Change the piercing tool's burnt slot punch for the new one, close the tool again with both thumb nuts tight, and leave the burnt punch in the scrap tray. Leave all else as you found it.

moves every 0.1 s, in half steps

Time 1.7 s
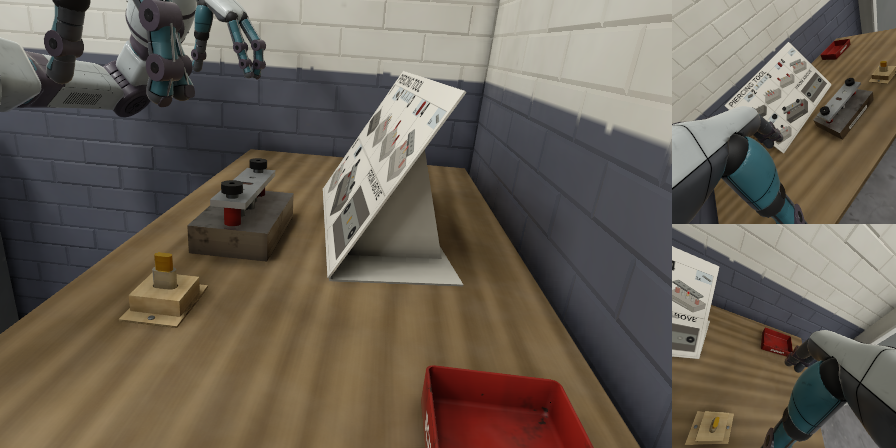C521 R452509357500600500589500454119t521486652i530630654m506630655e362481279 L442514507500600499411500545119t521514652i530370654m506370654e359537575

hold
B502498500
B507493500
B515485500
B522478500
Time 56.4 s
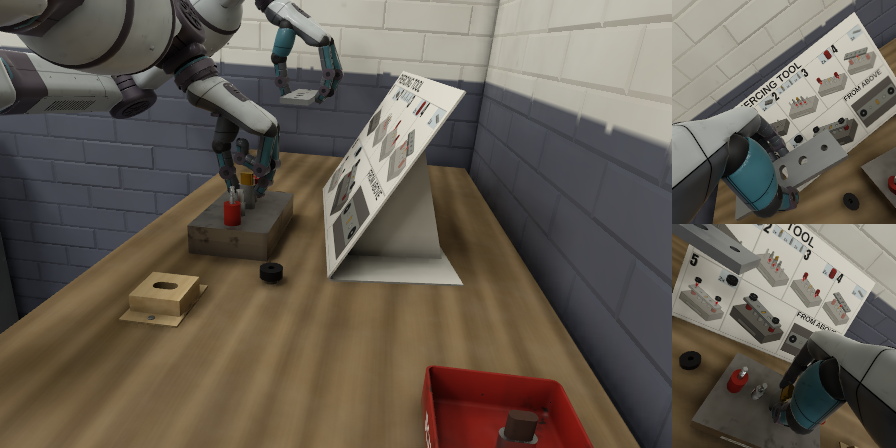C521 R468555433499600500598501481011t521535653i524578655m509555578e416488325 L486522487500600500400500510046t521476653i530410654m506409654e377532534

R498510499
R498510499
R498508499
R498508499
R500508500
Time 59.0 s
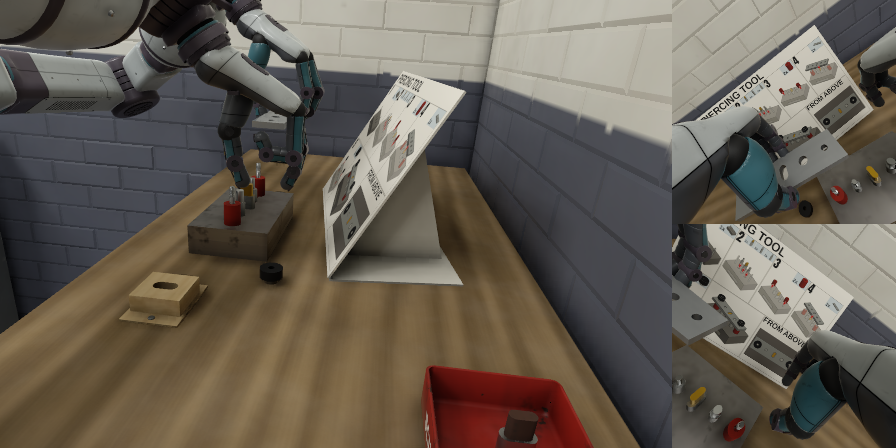C521 R480544404500600500600500507024t521527653i522588655m509554592e412487295 L477530461500600500400500510046t522476653i530410655m506410654e379531534

R532540421500482500500e485534422 L469520410
R520560442502488501500e492540442 L468520407
R509574461502494501500e495544460 L469524410
R501566475 L473530419499498502500
R497550485 L477534433
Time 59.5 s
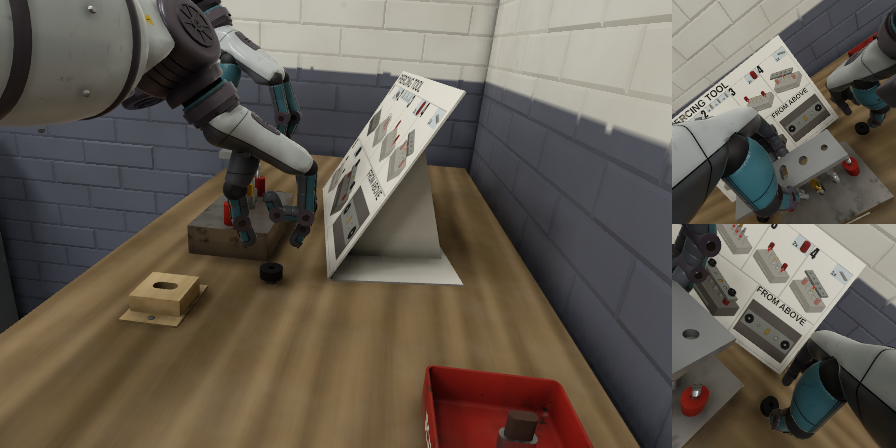C521 R484560391499600500599501514024t521527653i522588655m509555593e410497281 L469538437500600501400500509046t522476653i530410655m506410654e388526532

R497528494 L485538459
L493536484
L497522501
L498506503
hold
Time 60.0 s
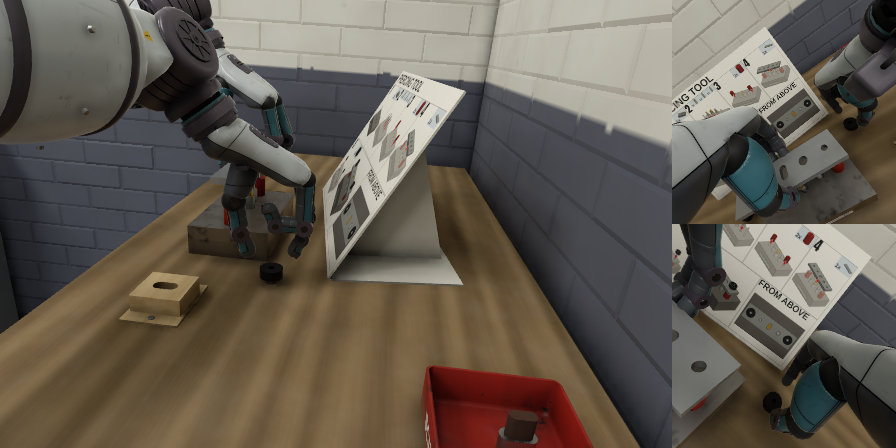C521 R484563391500600500599500514024t521527653i522588655m509555593e410499281 L468545434499600500400499509046t522476653i530410655m506410654e388526532

hold
hold
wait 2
L498492499
hold
hold
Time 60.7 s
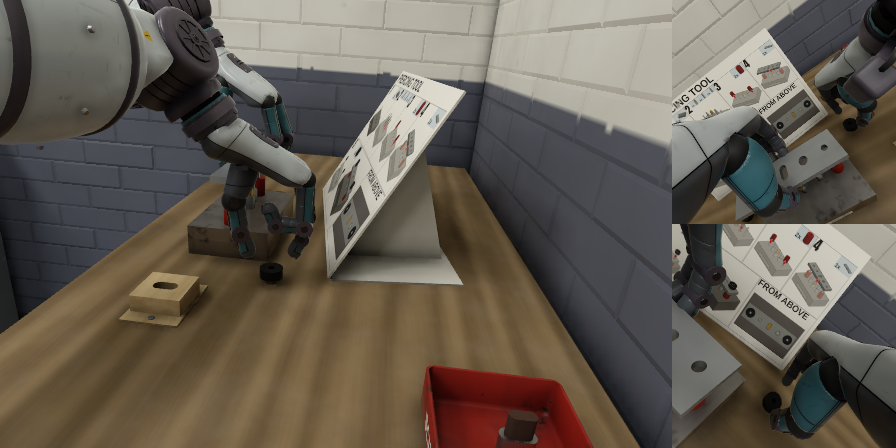C521 R484563391500600500599500514024t521527653i522588655m509555593e410499281 L468544434499600500400499509046t522476653i530410655m506410654e388526532

L500496500
hold
R500502500 L500498500501502498500
R500506500 L500500500
R499508502 L500504500501502498500
R499510502 L500506500
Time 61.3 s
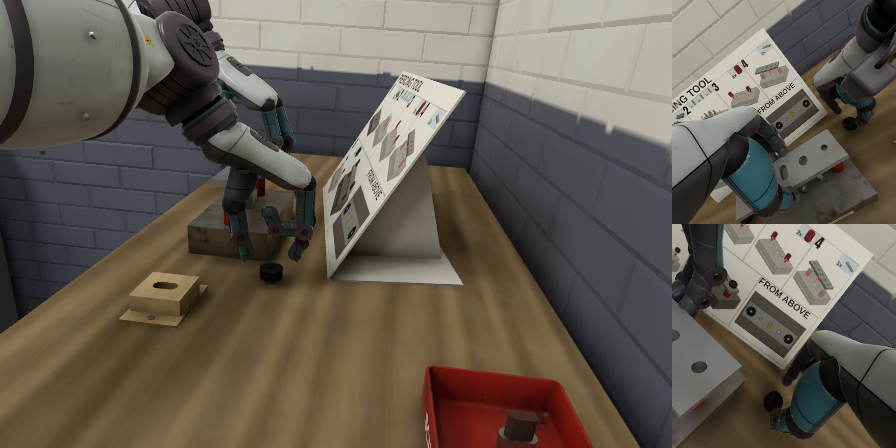C521 R484564391500600500599500514024t521527653i522588655m509555593e410500281 L468545434500600501400500510046t522476653i530410655m506410654e388526532

R497510501 L498506499
R498510499 L498506499
R500508500 L498506499
R500508500 L499506502
R499508502 L499506502
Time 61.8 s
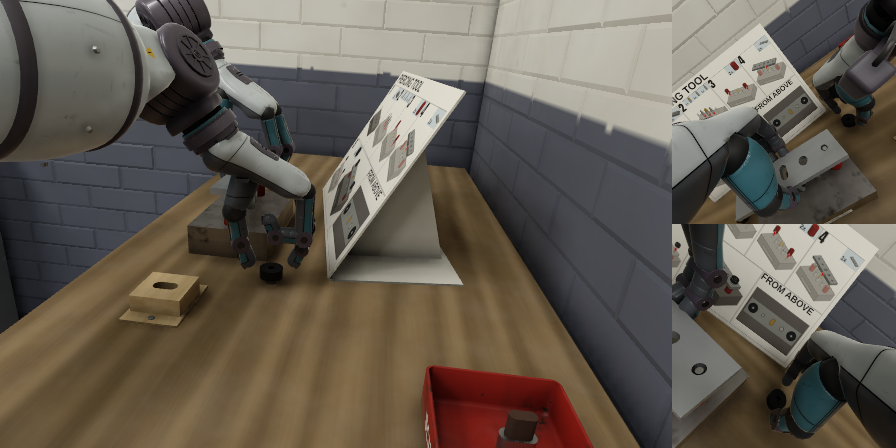C521 R484567391500600500599500514024t521527653i522588655m509555593e410502281 L468549434500600501401500510046t522476653i530410655m506410654e386527532

R499510502 L500506500
R500510500 L498506499
R498510499 L498508499
R498508499e500496500 L500508500
R500508500 L500506500e496496502
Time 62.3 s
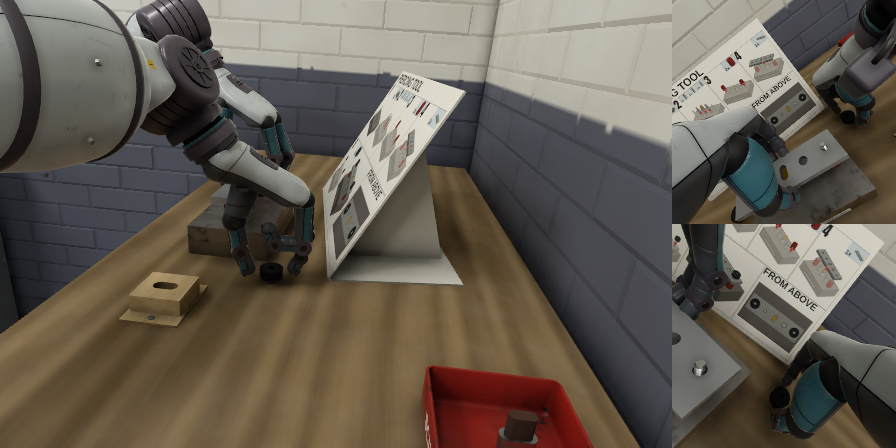C521 R484569391500600500599500514024t521527653i522588655m509555593e410503281 L468552434501600501401500510046t522476653i530410655m506410654e385528532

R499508502 L499506502
R499508502 L498506499
R498508499 L498504499
hold
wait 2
Rt500504500i500497500 L498504499t501483497i500511498m500506498
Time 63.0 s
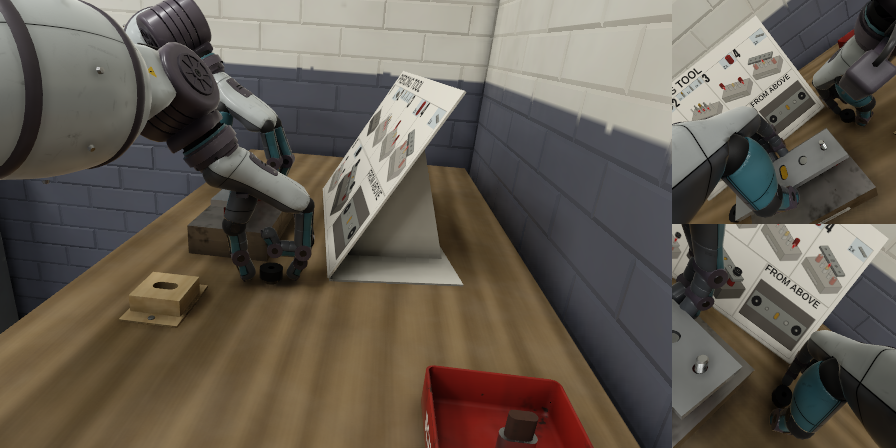C521 R484571391500600500599500514024t521527653i522588655m509555593e410503281 L468553434501600501400501510046t521476653i530410655m506409654e385527533

Rt500507500i501493500 Lt500501500i500501500m500501500
Rt500510500i501490500 L500502500i500499500m500499500
Rt500511500i501489500 L500498500t500501500
Rt500503499i500497499 L498490499i500499500m500499500
Rt501507498i501493498m500500497 L499480502t500501500m500499500
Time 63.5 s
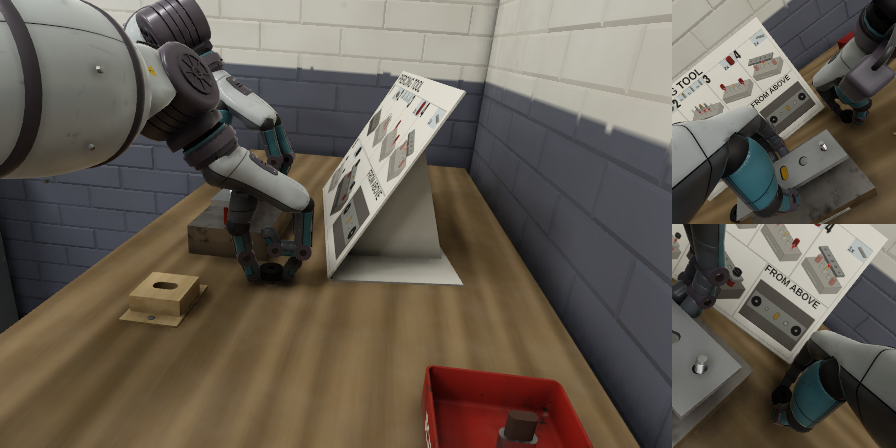C521 R484571391500600500599500514014t521534654i523582655m509555593e410503281 L468552434501600501401501510051t521478653i530407655m506407655e385527533

Rt501512496i502488496m500499496 L502468520t500505500i500496500m500495500
L504456541500502500500t500507500i500492500m500492500
R499498502t501514496i502486496m500500496 L505454563500506500500t500505500i500494500m500494500
R499494502t502513497m500500496 L505458579500510500500e450522510
R500484500m500500496 L504474588499518502500e434528514
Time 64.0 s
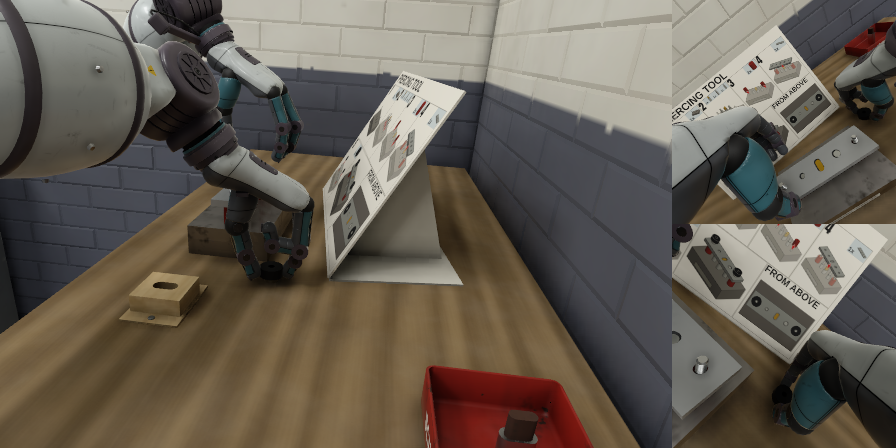C521 R483570391500600500599500514012t521535653i523581654m509554586e410503281 L469541449501600501401501516063t521484653i530401655m506400655e378531534

R500472500m500500496 L504492593499522502500e431534511
R500448500500494500500 L504510593500522500500t500499500e434536506
R499426502500490500500m500500496 L505526586500522500500e434530506
R500412500500488500500 L503550567499514502500
R498406503500486500500m500500497e490460494 L502564545500506500500
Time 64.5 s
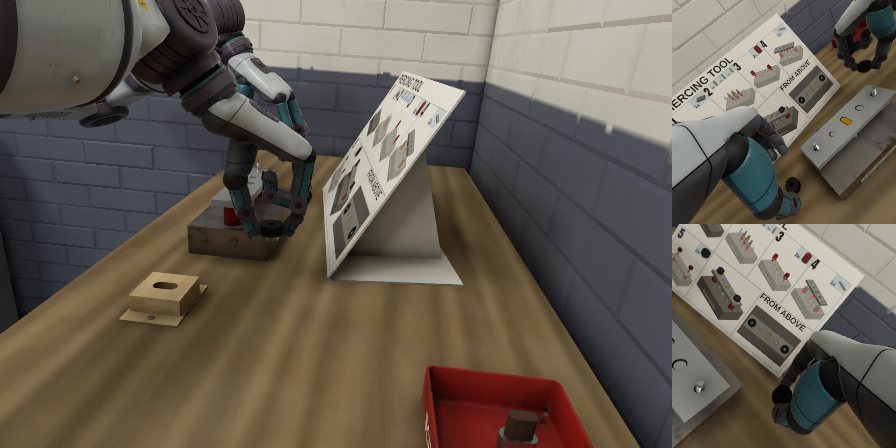C521 R483555391500600500598500520012t521535653i523580654m509554581e409496280 L470547469500600499406500533062t521483653i530401655m506400655e360539536

R486412520500482500500e490456501 L503560527
R470426540500478500500m500501498 L502546517
R453456561500478500500 L499526509500500500500
R444480572500478500500
R442496575500480500500e509488536
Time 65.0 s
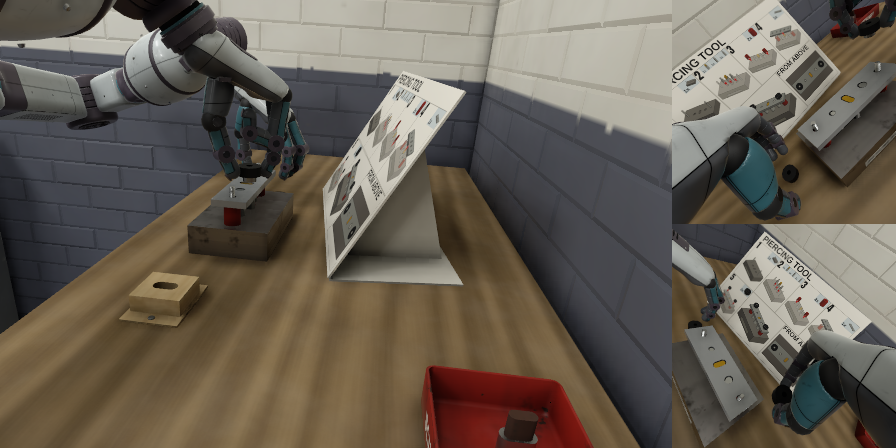C521 R474540403500600500592500538012t521535653i523580654m509555579e409489284 L470557473500600500406500534062t521483653i530401655m506400655e354542536

R448502569502482501500e501460538
R463516548502488501500e499464530
R480526523500494500500e502492513
R494520506e504508505
Re501506498
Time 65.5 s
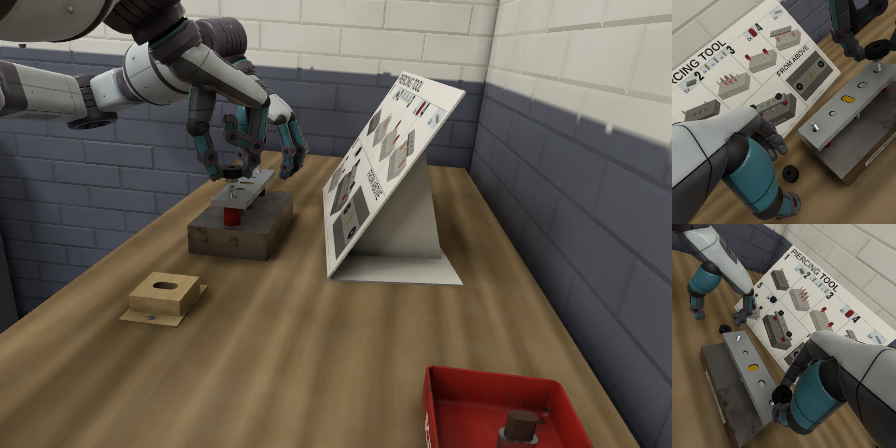C521 R466543414501600500588500547012t521535653i523580654m509555579e409484290 L470557473500600500406500534062t521483653i530401655m506400655e354542536

R500500500502500501500
Rt503514497i502487497m500501500
hold
hold
L500502500
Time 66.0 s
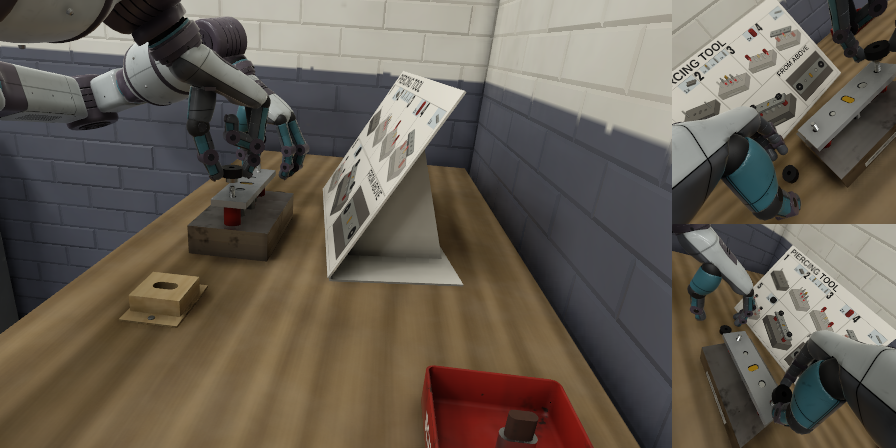C521 R466543414500600500588500547012t521536653i523581655m509556579e409485290 L470557473500600500406500534062t521483653i530401655m506400655e354542536

hold
R500500500 L500502500
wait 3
R500502500
R500506500
R498508499
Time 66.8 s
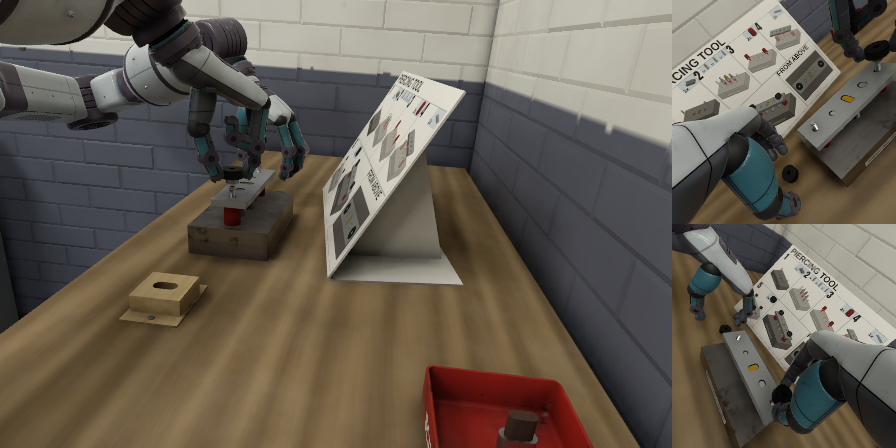C521 R466544414500600500588500547012t521536653i523581655m509556579e410485290 L470557473500600500406500534062t521483653i530401655m506400655e354542536

R498510499
R501510498
R503508499
R500508500
R499508502
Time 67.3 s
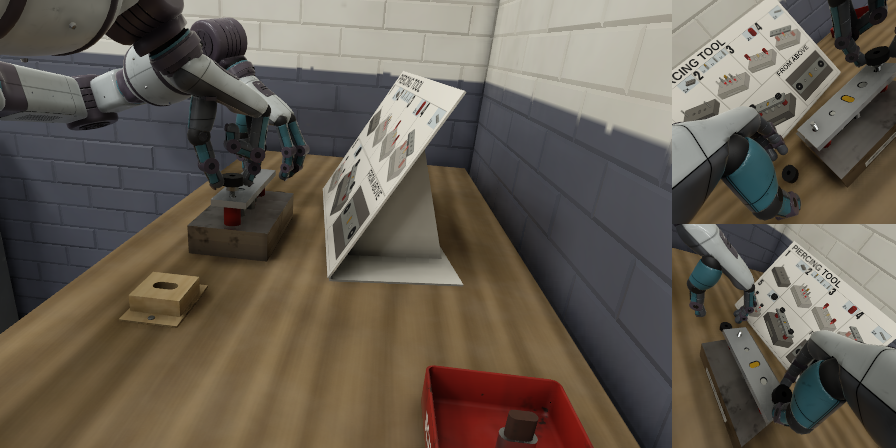C521 R466546414500600500588500547012t521536653i523581655m509556579e410487290 L470557473500600500406500534062t521483653i530401655m506400655e354542536

R500508500
R500508500
R500508500500522500500e507514511
R500504500499560502500e514506540
R500504500499574502500
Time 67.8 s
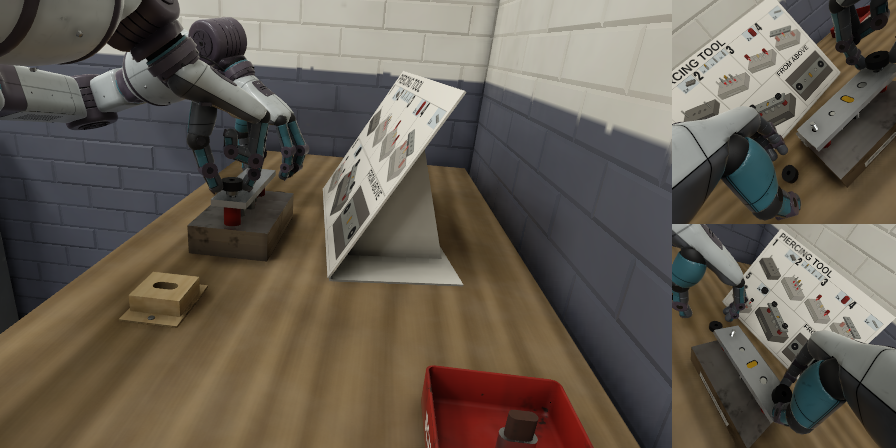C521 R466548414500600501593500536012t521536653i523581655m509556579e412489293 L470557473500600500406500534062t521483653i530401655m506400655e354542536

R502504501498546499500
R500504500497516498500
R500500500500496500500t505513497
R500500500502494501500
hold
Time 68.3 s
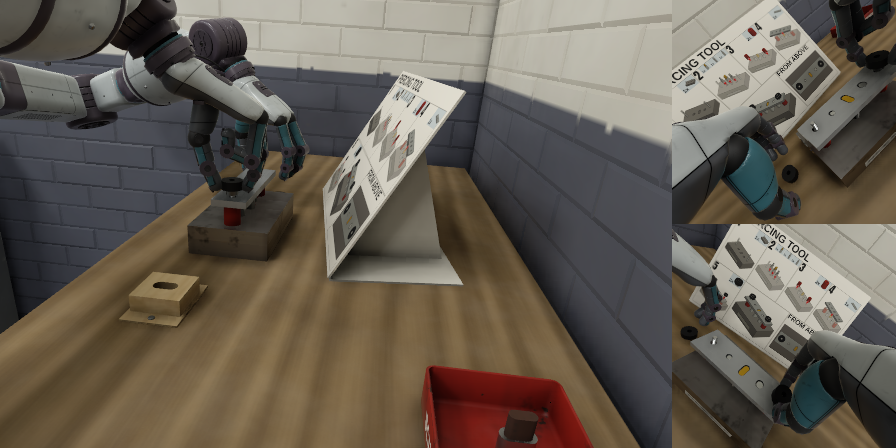C521 R466548414500600501599500511013t522535653i523580655m509556579e412487297 L470557473500600500406500534062t521483653i530401655m506400655e354542536

hold
hold
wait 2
Lt500504501i499495501m500508497
Lt500514501i496484501m500526484
Lt500524500i493476499m501540462
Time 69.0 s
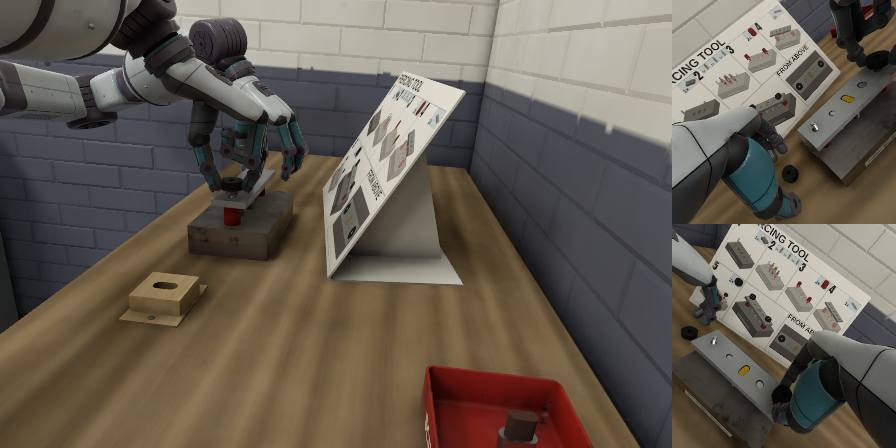C521 R466548414500600501599500511013t522535653i523580655m509556579e412487297 L470557473500600500406500534065t521488654i528395656m506410650e354542536

Lt500525498i493476497m502534451
Lt501518497m502519461
hold
Lm501503491
Lt500501500m500501493
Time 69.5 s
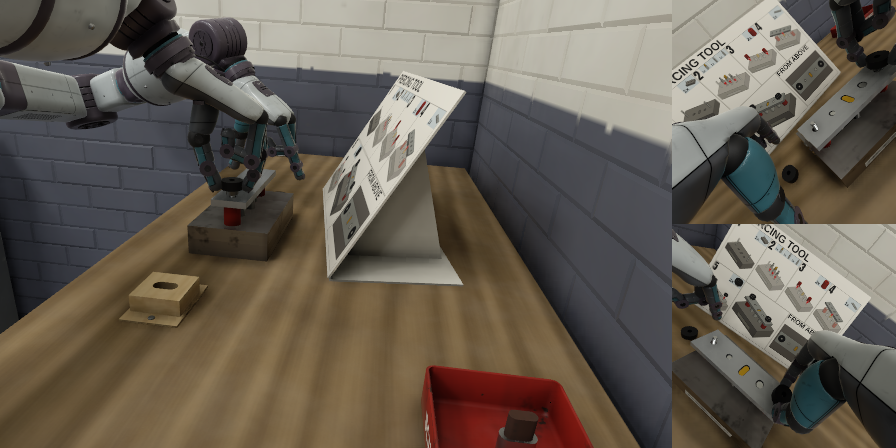C521 R466548414500600501599500511013t522535653i523580655m509556579e412487297 L470557473500600500406500534085t522513652i522371653m508445599e354542536

hold
Rt502511497i501490497 Lt500493502i500507502
R500500500t501504499i500496499 L502500501t500489502i500511502
Rt500499500i500501500 L506500501t500489501i500513501
R502498501 L507500500t500490500i500511500
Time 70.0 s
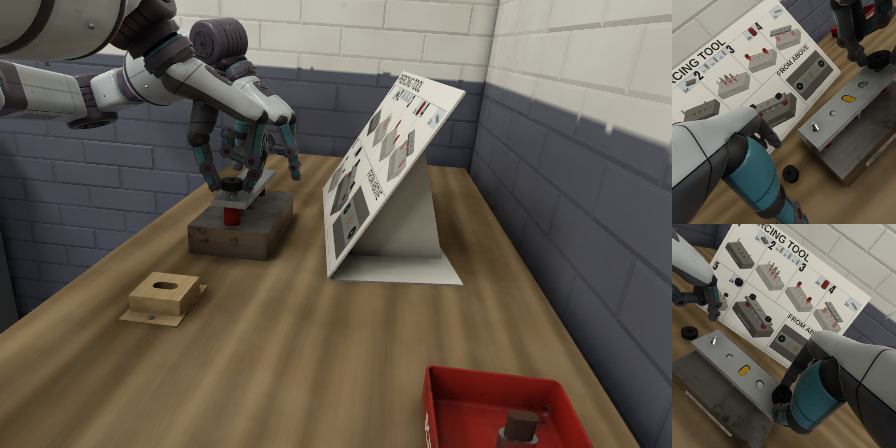C521 R466548414500600501599500511014t521535653i523582655m509556579e412487297 L471557473500600500406500534070t522504654i522382655m508446593e354542536

R506498501t500499500 L507500500t500491500i500510500
R510500503t501499500i500501500 L506500501t500490500i500510500
R512502507498500499500t501499500i500503500 L506500501t500489500i500511500
R520502525t501496500i499506500m500499503 L506502501t500490500i500511500
R530502543498498499500t501498499m500499507e509500547 L508502502t500490500i500511500
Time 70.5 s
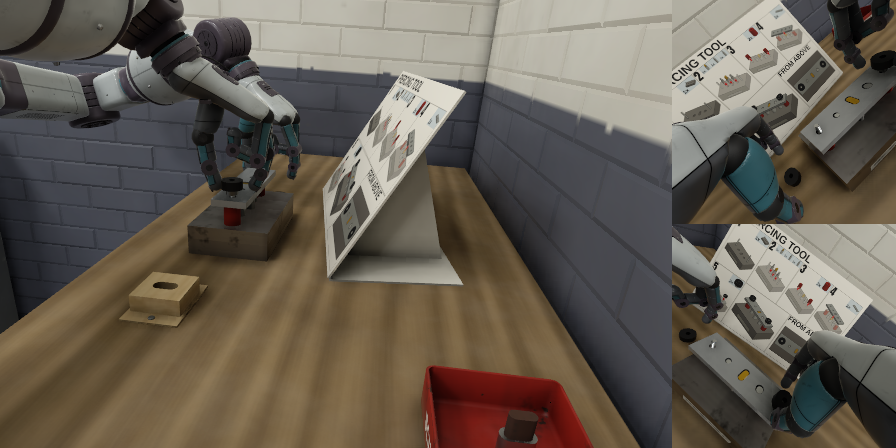C521 R468548416500600501599500511025t520525654i523585655m509556579e413488300 L472557473500600500406500534047t522489654i522398655m508446593e356541536

R550502534498496499500m500500507e509506540 L509502505t499491500i500511500
R561500506t501506499m500500507e506512517 L508502502t499491500i500510500
R549500468501496498500t499507499i500501500m500500507e499510481 L507500500t500491500i500505500
R524500442t497506499m500500503e492502451 L506498497500502500500t500501500i500501500
R488500442501496498500t494502499m500500503 L506498497t501498499i501506499m500500499
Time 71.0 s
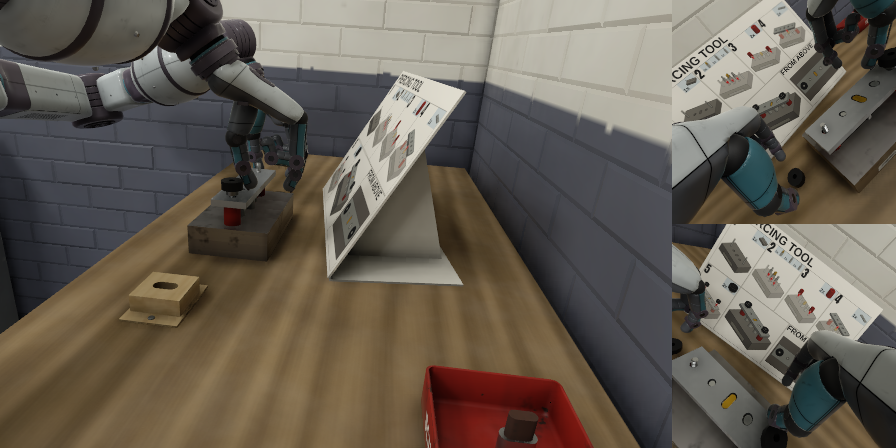C521 R479548416500600500599500514018t527533652i522588655m509555590e414489302 L475557474500600499406500534029t521477654i522410655m508446593e357541536

R454502459t493496500m500500502 L505498499i500502500
R440504495500494500500t495493501 L504500500t500495500
R447502531t498491502m500500502 L505500503t500496500m500500501
R477502556499496502500t502493502e509494544 L507500504t499500500
R510502562499496502500t505497501e512498555 L507502504t500495499i501506499m500500499
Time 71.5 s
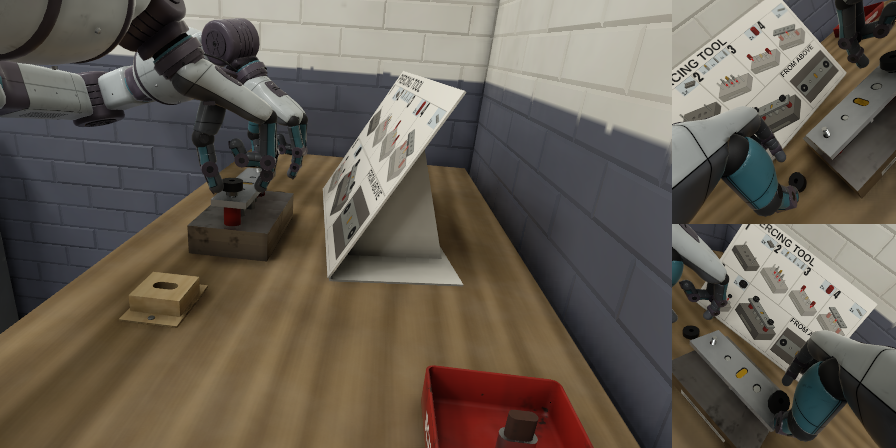C521 R469548416500600500598500518028t514523653i522589655m509555593e413488299 L476557474500600500406500535025t522474653i522412655m508446593e359540536

R541502540500496500500t507502501e510504543 L505510503t500499500i500501500m500499500
R560500508t505507500 L504518500i500501500
R552502470501498498500t502509500 L501520498t500500501i499497500
R529500447501496498500t498509499 L499518497
R493502440t493505499 L499518497t500499500
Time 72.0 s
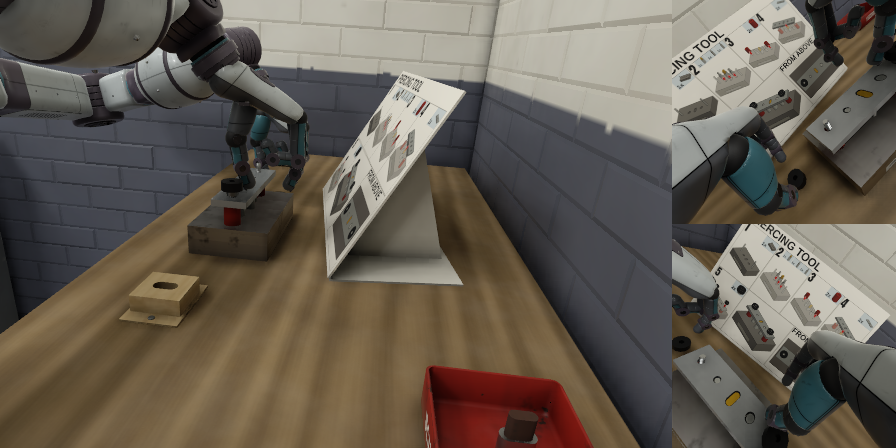C521 R479548417500600500598500520019t529532653i522589655m509555593e414490301 L477561475500600499406500534024t521473653i522412654m508445593e358540536

R457502454500494500500t491498500e487498444 L499518497
R441502491500494500500t493492501e491492472 L498518499
R443502527500496500500t497489501e498488503 L497518501
R471502553500496500500t500491501 L500520504
R508502562500496500500t505495501 L501522503
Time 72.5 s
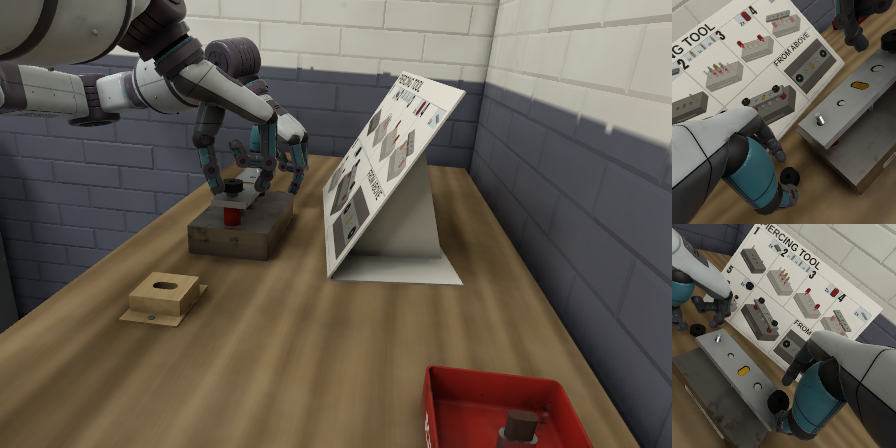C521 R469548416501600500597499524028t514524653i522589655m509555593e413489297 L477566474500600500406500535023t522472653i522412654m508445593e356541536

R540504542499496502500t507501501 L501524503
R560502512500496500500t506507500 L502520501
R554500476t503510499e500510488 L503512499
R533500447501498498500t498510499e493502461
R496502440501496498500t493506499e488500445
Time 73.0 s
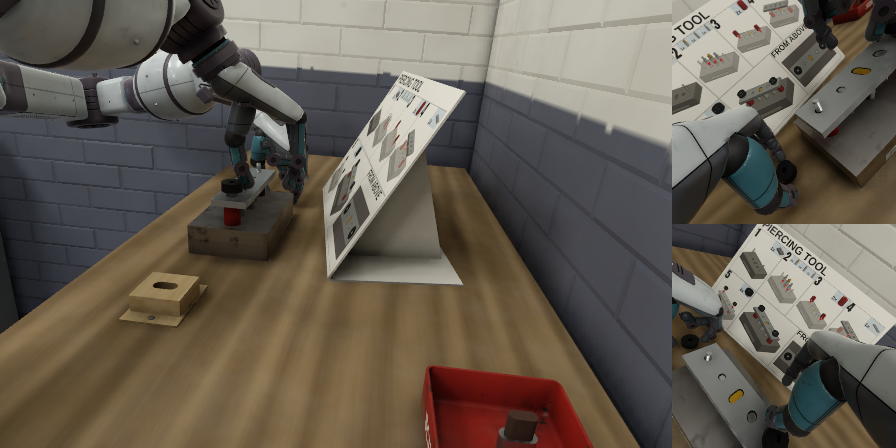C521 R478548420500600500597500526023t529529653i522589655m509555593e414491301 L477570475500600500406500534023t522472653i522412654m508445593e355542536

R459502451500494500500t491499500e486500441
R441502486500494500500t493493501e491498467
R442502524t497490501e499494502
R470504552500496500500t500491501e508496535
R502502564500496500500t505494501e513500554 Le503498499
